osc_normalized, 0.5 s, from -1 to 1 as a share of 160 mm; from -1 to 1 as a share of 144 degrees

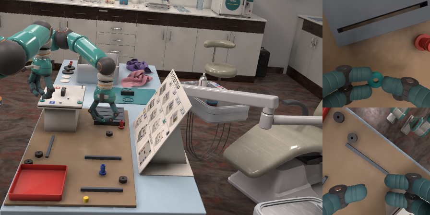R 353 -90 200, 1 -1 -100, -64 77 -1, 19, tips 0 -19 130, 12 17 131, -12 17 131. L 572 61 51, 0 0 -100, 94 -33 0, 9, tips 0 14 130, 12 -12 131, -12 -12 131. Base. Camera 571 -1431 720, 14 92 -37, 99 -11 10

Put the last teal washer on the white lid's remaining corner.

[0.000, 0.000, 0.000, 0.000, 0.000, 0.000, 0.69, 0.000, 0.000, 0.000, 0.000, 0.000, 0.000, 0.000, 0.000, 0.000, -0.270, 0.366, 0.540, 0.000, 0.000, 0.000, 1.00, 0.000, 0.000, 0.000, 0.000, 0.000, 0.000, 0.000, 0.000, 0.000, 0.000, 0.000, 0.000]
